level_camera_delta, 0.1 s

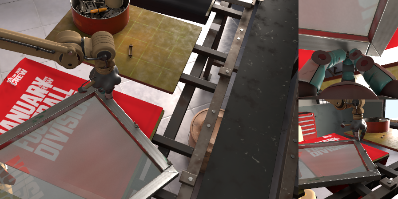R -96 945 709, 0 100 0, -29 0 96, 9, tips 0 -16 118, 11 6 121, -14 8 122. Camera 1001, 5 81 58, 100 -6 0

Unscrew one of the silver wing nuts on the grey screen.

R500500501500446500491t500501500i498499499m505497497
